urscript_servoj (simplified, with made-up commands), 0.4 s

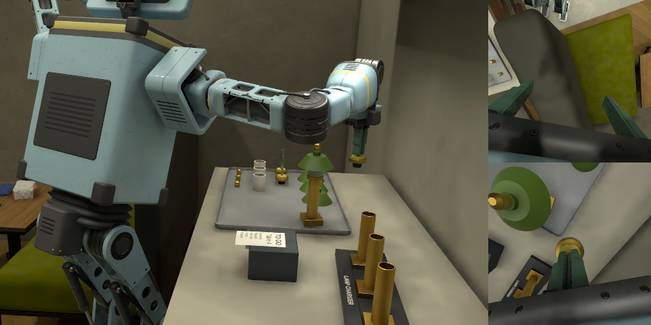R joints 143 101 -110 102 -93 105 -75, 312 -608 1053, 0 0 -100, 97 -25 0, 7. L joints 3 139 37 119 138 -79 46, 353 249 1213, 0 0 -100, 0 100 0, 110. Torso joints 471. Base. Camera -955 -1034 1382, 81 51 -28, 54 -84 4
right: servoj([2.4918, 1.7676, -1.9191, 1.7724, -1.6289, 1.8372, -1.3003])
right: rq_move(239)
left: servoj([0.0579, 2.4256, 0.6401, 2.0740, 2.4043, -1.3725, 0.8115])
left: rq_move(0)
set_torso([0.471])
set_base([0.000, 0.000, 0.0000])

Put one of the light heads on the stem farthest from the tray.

right: servoj([2.2357, 1.9592, -1.6279, 1.7702, -1.6486, 1.8723, -1.3463])
right: rq_move(255)
left: servoj([0.0515, 2.4260, 0.6390, 2.0746, 2.4012, -1.3696, 0.8118])
set_torso([0.472])
